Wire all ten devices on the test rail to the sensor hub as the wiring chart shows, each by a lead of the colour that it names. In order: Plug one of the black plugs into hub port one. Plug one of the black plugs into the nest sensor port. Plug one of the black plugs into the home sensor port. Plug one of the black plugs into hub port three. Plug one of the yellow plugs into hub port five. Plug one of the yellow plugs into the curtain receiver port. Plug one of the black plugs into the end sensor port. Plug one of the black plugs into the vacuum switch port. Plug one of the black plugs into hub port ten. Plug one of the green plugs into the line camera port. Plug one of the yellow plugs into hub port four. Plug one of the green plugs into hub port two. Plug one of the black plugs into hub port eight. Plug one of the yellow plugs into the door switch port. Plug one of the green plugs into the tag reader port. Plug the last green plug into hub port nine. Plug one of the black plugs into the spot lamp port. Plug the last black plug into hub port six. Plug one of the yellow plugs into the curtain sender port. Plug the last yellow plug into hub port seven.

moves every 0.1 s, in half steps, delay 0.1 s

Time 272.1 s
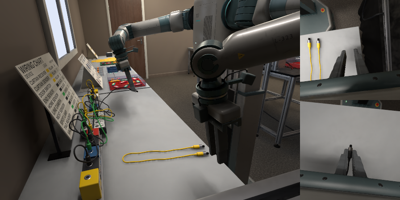C521 R470574492517599502519499402013e461498575 L541581349517599505526500403024e608488324

R446444390490498545500
R443452388490498545500
R441458386490498545500
R440466385489498547500e486474403
R440474385489496547500e490478401
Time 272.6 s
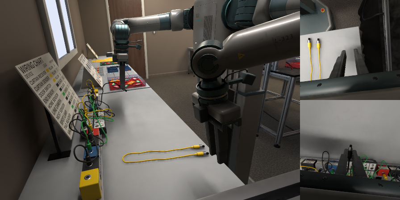C521 R458565469486599496521499402014e457491555 L541581349516599505526500403024e608488324

R437486385489496547500
R437500385489496547500
R436516387489498547500
R436532393489498547500
R439554402489498547500e514550407
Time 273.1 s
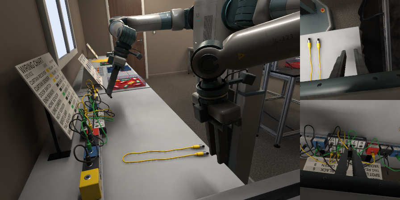C521 R445566444455589488523499403014e457492534 L541581349516599505526500403024e608488324

R444572416489496547500e519564413
R452586438489496547500e522580429
R463592456490496545500e523584447
R476582476492496537500
R485564491494498528500
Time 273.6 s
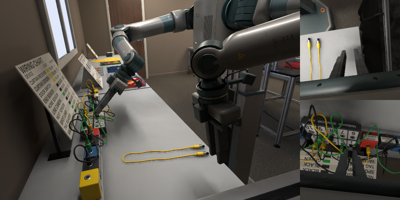C521 R436582431430569482525500403014e461506520 L541581349516599505526500403024e608488324

R494540498
R498520503498500509500
hold
hold
hold
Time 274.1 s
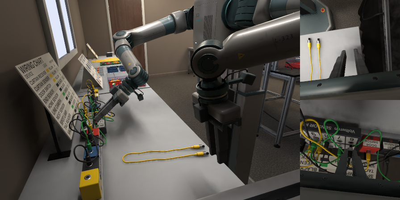C521 R435587430426564480526500403014e463511519 L541581349516599505526500403024e608487324

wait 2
R502502504
R504506505
R504510505
R503514502
R503518502
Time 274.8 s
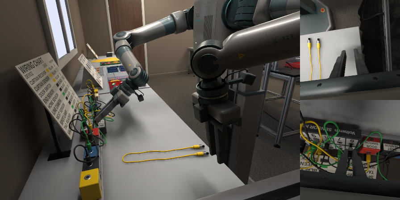C521 R435589430426564480526500403014e463513519 L541581349516599505526500403024e608487324

R502522501
R502526504
R500528503e505514494
R500526503
R500522503
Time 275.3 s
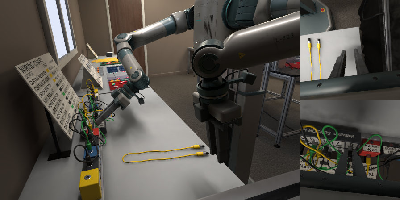C521 R435592430424562480526500403014e464515518 L541580349516599505526500403024e608488324

R500506503
R502496504
R502494504
hold
hold
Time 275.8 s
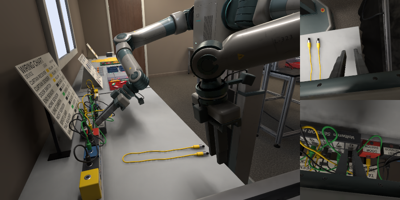C521 R435592430426564480526500403014e463514519 L541581349517598505526500403024e608488324

hold
R503494502500500500510 L503500535501502493540
R505490504501500498508 L503504571502506484500
R519474507502500491500 L502512608504510472500e364482496
R535456514503500482500e494480501 L502522628505514464500e322484504
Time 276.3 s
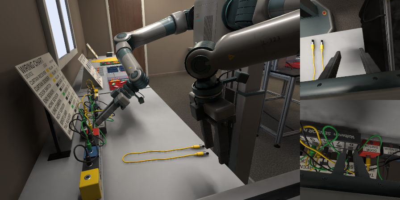C521 R436590431426565480526500403022e463513519 L541581358524597505523500403064e598487323

R554428529506500476500e481440521 L503534636506516456500
R567412547507500475500e477428533 L504546635508516453500
R571406572506500476503e474422556 L505558618508516453500
R572416593506500476500e477432576 L504568596507516455500
R565432616507500478500e481446594 L504566566505514464500
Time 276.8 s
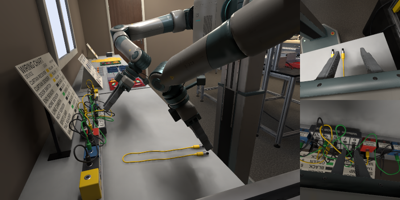C521 R448575441438576483526499403025e458500528 L541592383554584505511499401064e556489330

R559446629507500478500e485454607 L502556540505510474500e416566544
R553460637507500478500e491462619 L503536520e460548525
R551468640508500476500e496466629 L502518507502502494500e487530510
R547476642507500475500e506470636
R541484646507502475500e514474642 L502500501
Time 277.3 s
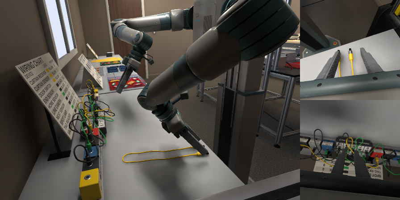C521 R458566468451586486526500404025e456492553 L541599388564577504507500400064e546498335

R537490648507502475500e523476647
R535494648506502476500e534480653
R535498648506500476500e545482654
R533500650507500478500e556484657
R531504650508500476500e567486655
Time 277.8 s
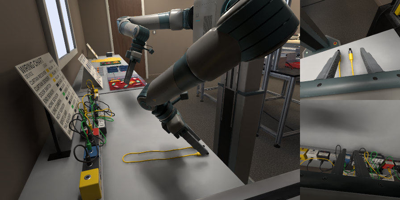C521 R465565498465593490526499403025e463488584 L541600388564577504507500400064e546498335

R529506649508500476500e577488653
R529510649507500475500e589492647
R527512648506502476500e599496643
R526512646506502476500e605496632
R526514646507500478500e609500620
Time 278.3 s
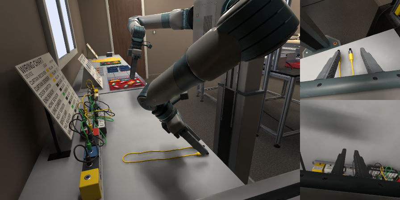C521 R469567528481598495526499403025e482486616 L541599388564577504507500400064e546498335

R524516645507500478500e612502610
R524520645507500478500e614504598
R521522646507500478500e612504584
R521524646507500478500
R521526646507500478500
